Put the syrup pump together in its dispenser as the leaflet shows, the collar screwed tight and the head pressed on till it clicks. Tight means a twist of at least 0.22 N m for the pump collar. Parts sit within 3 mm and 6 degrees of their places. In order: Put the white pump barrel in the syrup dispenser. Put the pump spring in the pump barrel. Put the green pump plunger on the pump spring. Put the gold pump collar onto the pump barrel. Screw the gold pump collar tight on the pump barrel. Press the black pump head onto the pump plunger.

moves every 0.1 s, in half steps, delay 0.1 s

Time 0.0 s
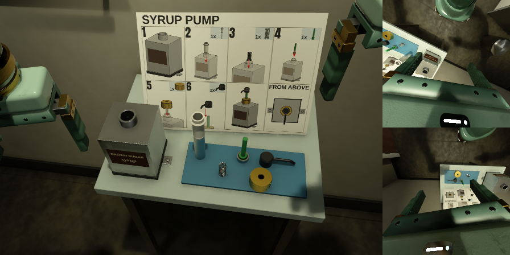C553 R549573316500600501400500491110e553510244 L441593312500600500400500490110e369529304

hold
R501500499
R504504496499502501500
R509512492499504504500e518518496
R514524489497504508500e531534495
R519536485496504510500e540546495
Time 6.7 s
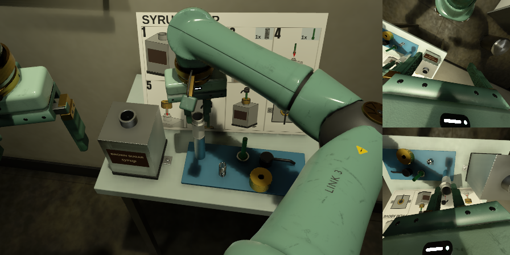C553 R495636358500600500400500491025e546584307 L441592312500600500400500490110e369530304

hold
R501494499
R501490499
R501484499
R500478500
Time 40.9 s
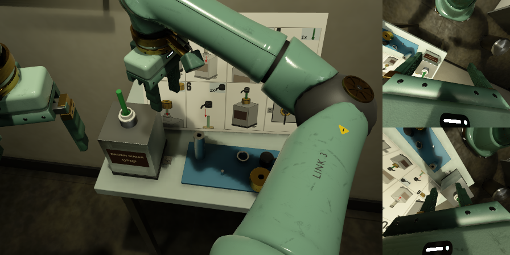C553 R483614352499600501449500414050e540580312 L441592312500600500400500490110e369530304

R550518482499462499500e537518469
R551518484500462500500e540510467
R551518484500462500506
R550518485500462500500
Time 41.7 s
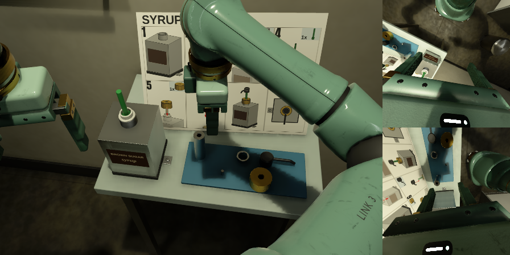C553 R504622345499600500504500400061e554588297 L441592312500600500400500490110e369529304

R548520486500464500500
R550520485500462500500e522522462
R550520485500462500500e520522461
R547524485500464500500e517520461
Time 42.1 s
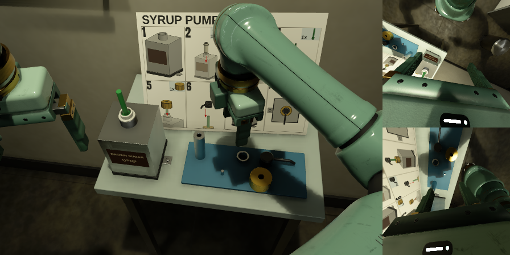C553 R515627342499600500531501405061e559592288 L441593312500600500400500490110e369530304

R543530486499464499507e515522463
R540538486500462497500
R534542489501462499500
R530544490500462500500
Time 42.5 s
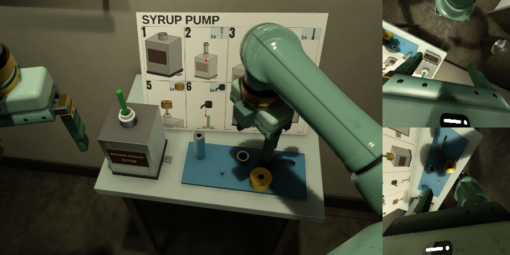C553 R523634339499600500556501417068e562598280 L441593312500600500400500490110e369530304

R524546493500462500500
R520550495500462500500
R514550497501462499500e479548479
R509552497501462499500e473552481
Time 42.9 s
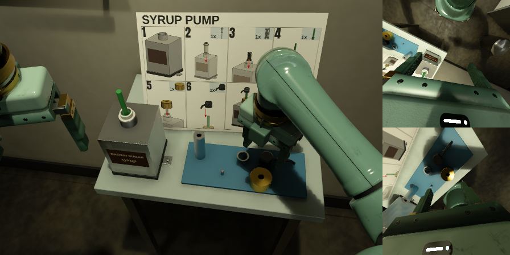C553 R528645338499600500577501437068e559606275 L441592312500600500400500490110e369529304

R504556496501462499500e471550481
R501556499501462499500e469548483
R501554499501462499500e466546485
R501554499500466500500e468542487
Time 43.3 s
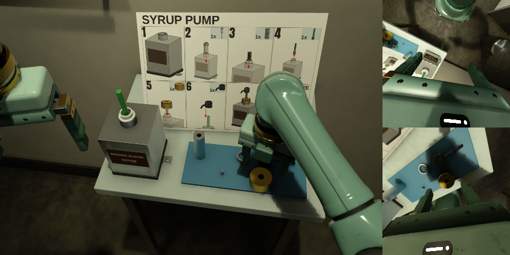C553 R529658338499600500593501464068e553617271 L441593312500600500400500490110e369529304

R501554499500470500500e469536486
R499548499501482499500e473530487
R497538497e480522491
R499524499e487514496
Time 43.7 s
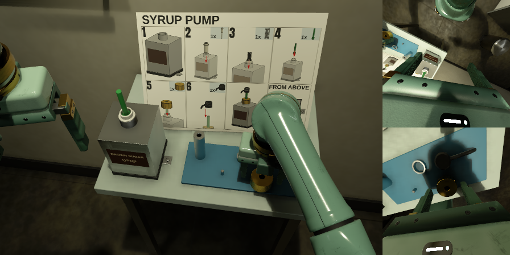C553 R529667337499600499597500474068e547623268 L441593312500600500400500490110e369529304

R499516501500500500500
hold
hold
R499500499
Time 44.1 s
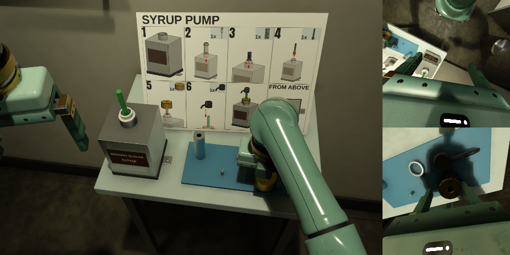C553 R529670338500600499597500474068e546624268 L441592312500600500400500490110e369529304

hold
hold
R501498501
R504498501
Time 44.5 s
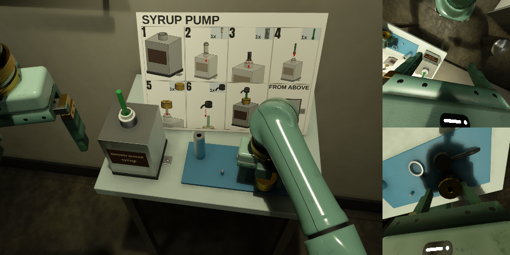C553 R529670338500600499597500474068e546624268 L441592312500600500400500490110e369529304

R510498502
R513498502500500500493
R510500502
R507500501500500500496
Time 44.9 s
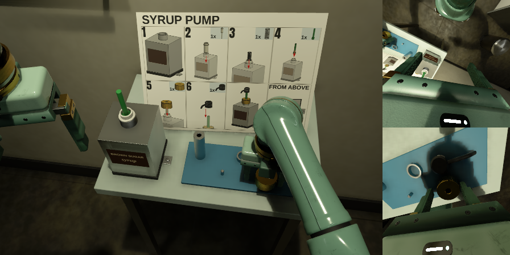C553 R531670338499600499597500474061e547624268 L441592312500600500400500490110e369529304

hold
hold
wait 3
R501498499500500500496
R504498499
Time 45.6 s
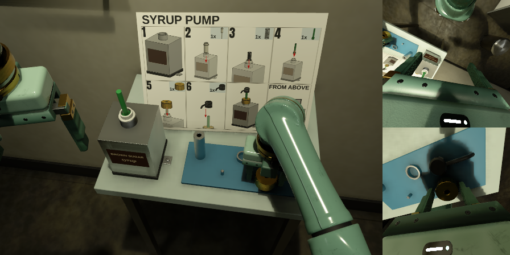C553 R532670338499600499597500474056e547624268 L441592312500600500400500490110e369529304

R503500500500500500494
hold
R499500499500500500494
hold
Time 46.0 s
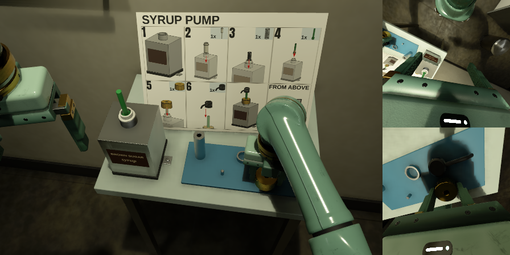C553 R532670338499600499597500474048e547624268 L441593312500600500400500490110e369529304

hold
R500498500
R500498500500500500494
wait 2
R500496500
R500492500
R500488500
